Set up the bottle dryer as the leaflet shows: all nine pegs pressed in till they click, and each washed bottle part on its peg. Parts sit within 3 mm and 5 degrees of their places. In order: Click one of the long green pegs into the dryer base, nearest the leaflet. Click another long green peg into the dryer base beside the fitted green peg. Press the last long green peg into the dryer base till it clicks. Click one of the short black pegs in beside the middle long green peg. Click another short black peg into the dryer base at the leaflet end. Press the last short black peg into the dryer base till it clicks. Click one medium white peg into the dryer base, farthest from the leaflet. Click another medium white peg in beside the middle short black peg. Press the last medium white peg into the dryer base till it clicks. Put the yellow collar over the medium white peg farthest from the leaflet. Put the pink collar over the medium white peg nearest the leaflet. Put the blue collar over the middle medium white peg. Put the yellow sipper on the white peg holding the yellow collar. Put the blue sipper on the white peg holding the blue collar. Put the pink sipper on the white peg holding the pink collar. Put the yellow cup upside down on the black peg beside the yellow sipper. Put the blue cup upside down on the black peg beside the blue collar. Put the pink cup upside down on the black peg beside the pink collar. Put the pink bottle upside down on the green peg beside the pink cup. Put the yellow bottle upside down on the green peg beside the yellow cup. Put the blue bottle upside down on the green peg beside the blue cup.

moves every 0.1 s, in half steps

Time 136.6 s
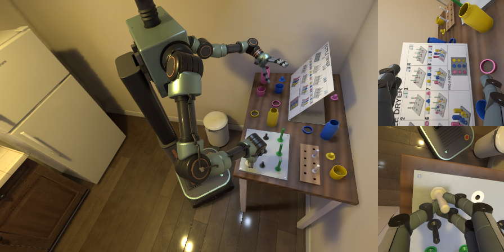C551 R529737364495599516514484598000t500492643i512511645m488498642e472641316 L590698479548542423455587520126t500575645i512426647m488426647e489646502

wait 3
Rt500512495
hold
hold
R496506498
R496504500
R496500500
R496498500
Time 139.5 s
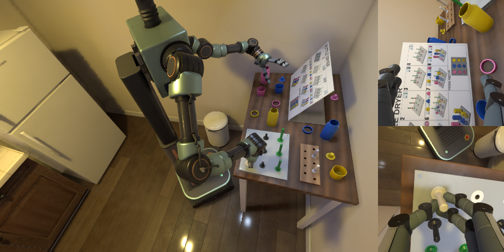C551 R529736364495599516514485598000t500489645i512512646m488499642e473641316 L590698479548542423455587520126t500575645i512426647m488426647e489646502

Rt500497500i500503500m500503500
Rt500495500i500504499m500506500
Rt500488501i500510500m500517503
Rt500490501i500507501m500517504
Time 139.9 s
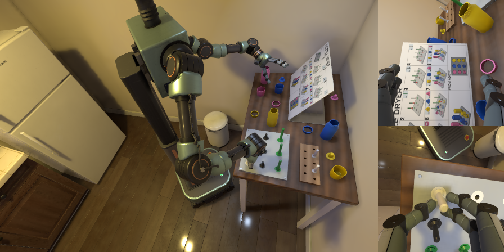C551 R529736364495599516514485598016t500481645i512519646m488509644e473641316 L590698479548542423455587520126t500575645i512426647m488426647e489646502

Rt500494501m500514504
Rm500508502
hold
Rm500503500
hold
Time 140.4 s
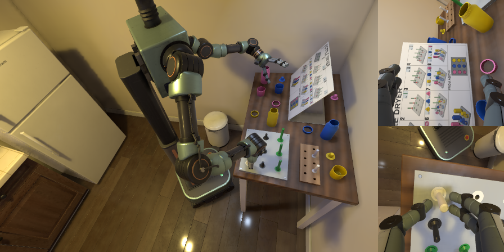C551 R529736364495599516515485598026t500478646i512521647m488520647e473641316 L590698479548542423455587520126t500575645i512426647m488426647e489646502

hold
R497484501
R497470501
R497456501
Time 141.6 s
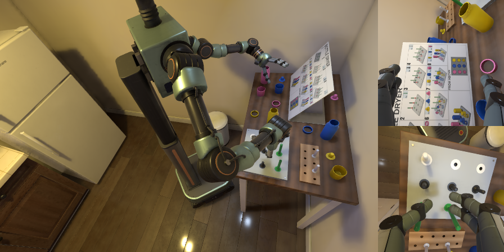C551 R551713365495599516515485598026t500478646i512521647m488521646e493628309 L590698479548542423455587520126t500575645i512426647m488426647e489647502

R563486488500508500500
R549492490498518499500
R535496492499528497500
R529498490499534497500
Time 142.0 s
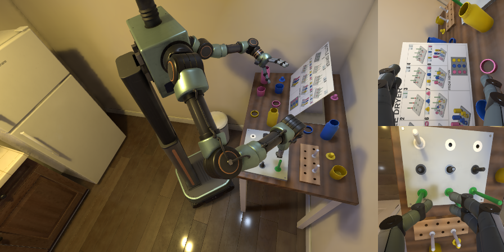C551 R562712363498599517530485594026t500478646i512521647m488521646e496634313 L590698479548543423455587520126t500575645i512426647m488426647e489647502

R528496489498534499500
R528498489498534499500
R528498489498532499500
R528498487500534500500
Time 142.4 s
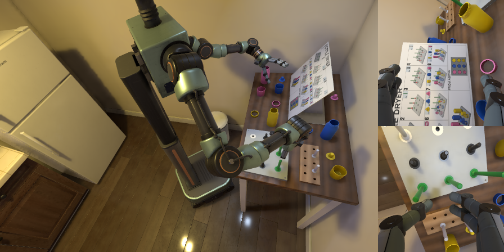C551 R569712360502599516553486584026t500478646i512521647m488521646e498636315 L590698479548542423455587520126t500575645i512426647m488426647e489647502

R530496488500534500500
R528496489498534499500
R526494488498532499500
R528494489498534499500
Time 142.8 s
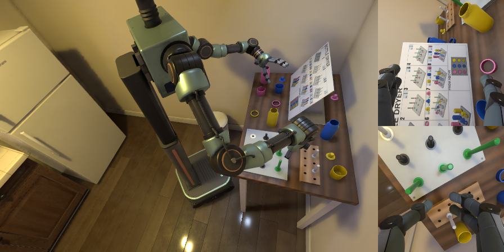C551 R576712358505599514572486568026t500478646i512521647m488521646e500638317 L590698479548542423455587520126t500575645i512426647m488426647e489647502

R529496490498534499500
R528498489498532499500
R526498488500532500500
R528498489500534500500
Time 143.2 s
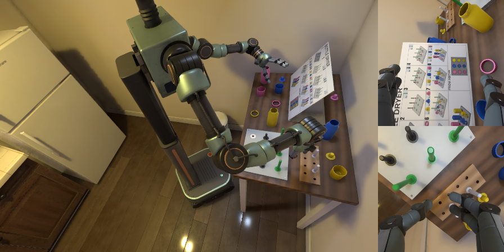C551 R584712355508599512587487547026t500478646i512521647m488521646e503641321 L590698479548542423455587520126t500575645i512426647m488426647e489647502

R530498488498532499500
R542502478498520499500
R558508468
R566512461
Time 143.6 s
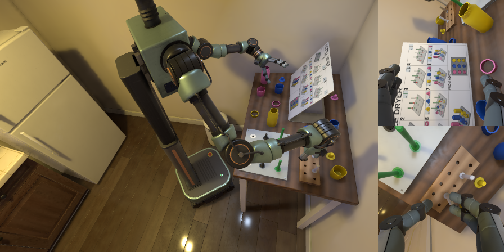C551 R593713350510599511592487536026t500478646i512521647m488521646e509644327 L590698479548542423455587520126t500575645i512426647m488426647e489647502

R563514462
R550520471
R531528482
R512528493
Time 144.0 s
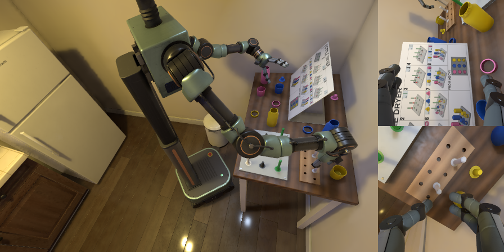C551 R605719343509599511592487536026t500478646i512521647m488521646e519646337 L590698479548543423455587520126t500575645i512426647m488426647e488647502

R498522499
R496512500
hold
hold
hold
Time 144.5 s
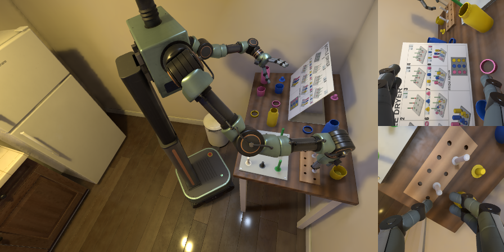C551 R605722343510599511592487537026t500478646i512521647m488521646e520646339 L590698479548542423455587520126t500575645i512426647m488426647e488647502

R496504503
R495510502t500501500i500499500
R496516505m500499500
R496522505501502498500
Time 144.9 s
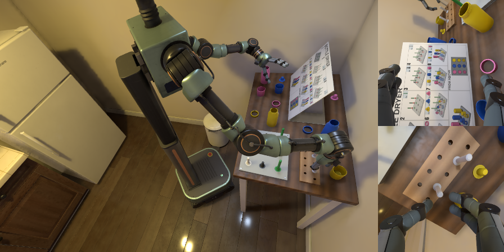C551 R605725344510599510592487537026t500478646i512521647m488521646e520647340 L590698479548542423455587520126t500575645i512426647m488426647e488647502

R496530503t500501500
R497536501m500499500
R499532502
R497524501
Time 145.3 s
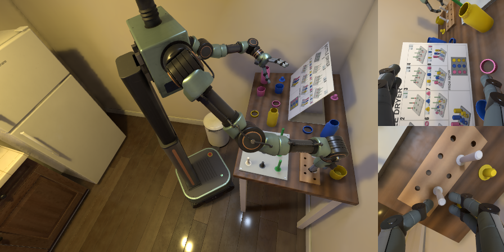C551 R605731344510599511592486536024t500479646i512520647m488520646e522648344 L590698479548542423455587520126t500575645i512426647m488426647e488647502

R496518503
R496512500
R497504501
R497498501
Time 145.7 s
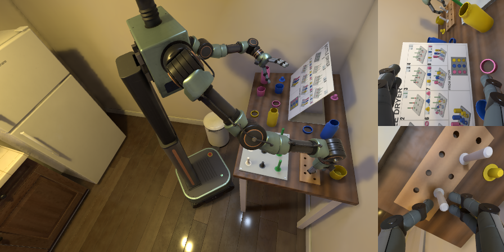C551 R605736344510599511592486536024t500479646i512520647m488520646e524648346 L590698479548542423455587520126t500575645i512426647m488426647e488647502

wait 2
Rt500503499i500497499m500499500
R495496502t500506498i500495498m500496499
Rt500505500i500495500m500495500
R496498500
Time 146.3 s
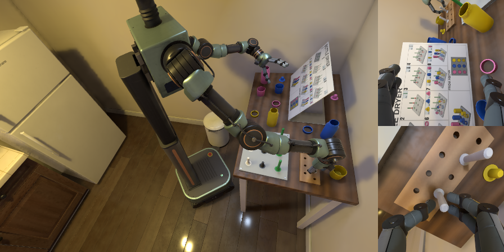C551 R605736344510599511592486536016t500484645i512517646m488517646e523649346 L590698479548542423455587520126t500575645i512426647m488426647e488647502

Rt500503501i500497501m500496501
Rt500504500i500495500m500496500
Rt500505500i500495500m500495500
Rt500505500i500495500m500495500
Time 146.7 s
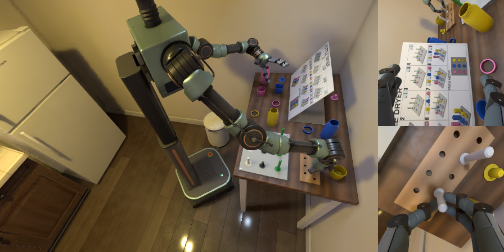C551 R605736344510599511592486536009t500487645i512513647m488513647e524648346 L590698479548542423455587520126t500575645i512426647m488426647e488647502

Rt500499500i500499500m500495500
Rt500499500m500495500
Ri500500499m500495500
Rt500507497i500495498m500497498
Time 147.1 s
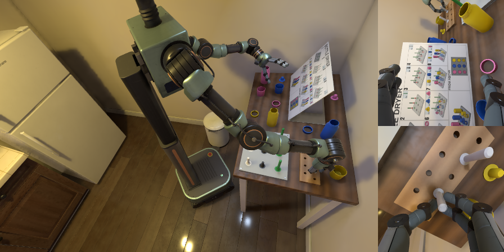C551 R605736344510599511592486536005t500487646i512512647m488507647e524648346 L590698479548542423455587520126t500575645i512426647m488426647e488647502

Rt500513494i500490496m500494496
Rt500511496m500496497
Rt500508497
Ri500489496
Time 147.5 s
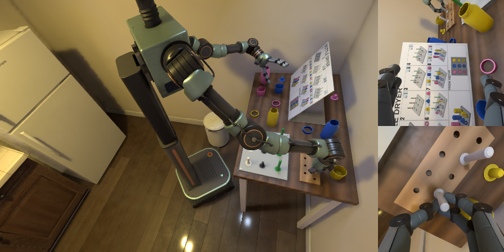C551 R605736344510599511592486536000t500491644i512512647m488503644e524648346 L590698479548542423455587520126t500575645i512426647m488426647e488647502

hold
hold
R497486501
R497476501
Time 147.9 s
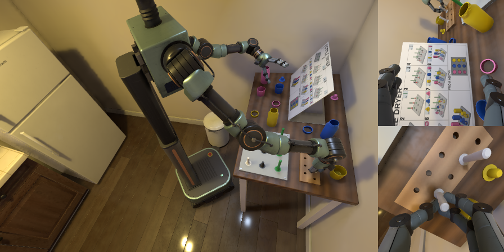C551 R605734344510599511592486536000t500491644i512512647m488502644e523649346 L590698479548542423455587520126t500575645i512426647m488426647e488647502

R496464500
R493452501
R491440505
R490434506
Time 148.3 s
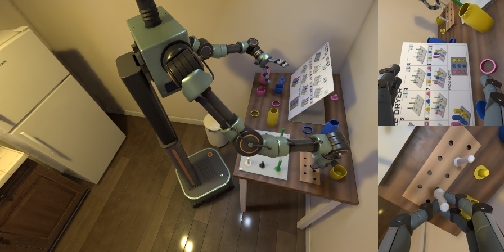C551 R604724344511599511592486536000t500491644i512512647m488502644e519648340 L590698479548542423455587520126t500575645i512426647m488426647e488647502

R475442515t500508497i500488495m500498499
R459454525t500510496i500486495m500496499
R448468530t500512495i500484494m500495498
R443476530t500514493i500483492m500494497
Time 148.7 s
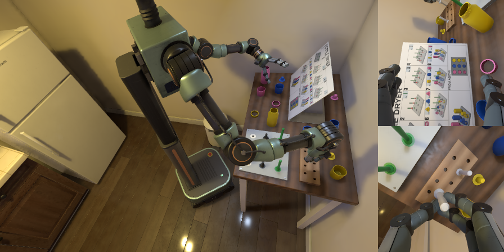C551 R595715350511599510592486536000t500492645i512512647m488501643e511646330 L590698479548542423455587520126t500575645i512426647m488426647e488647502

R440476531t500515492i500481491m500493496
R440476533t500516491i500480490m500493496
R440478531t500517491i500479490m500493496
R438480528
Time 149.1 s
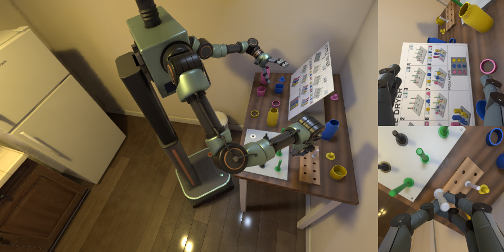C551 R583711356511599510592486536000t500492644i512512647m488499642e503641321 L590698479548542423455587520126t500575645i512426647m488426647e489647502

R435488524
R431494522
R431498524
R435498524
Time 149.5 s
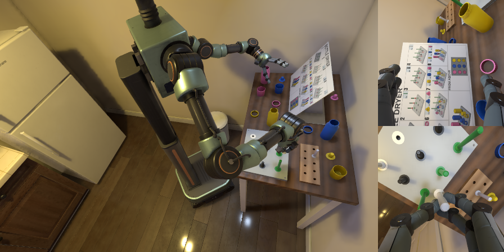C551 R570710361511599510592486536000t500492644i512512647m488499642e497633313 L590698479548542423455587520126t500575645i512426647m488426647e489647502

R435498524
R434500526
R435506529
R440512533
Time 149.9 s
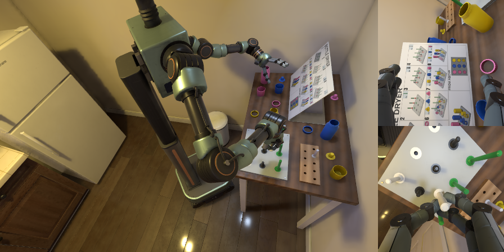C551 R555711367511599511592486536000t500492644i512512647m488499642e493628309 L590698479548542423455587520126t500575645i512426647m488426647e489647502

R442518537
R444520537
R447522541t500516492
R450526543
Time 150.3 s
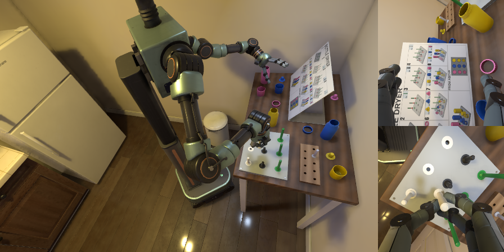C551 R544717376511599511592486536000t500492644i512512647m488499642e480640315 L590698479548542423455587520126t500575645i512426647m488426647e489647502

R456530545
R464532543
R474536532
R484538519
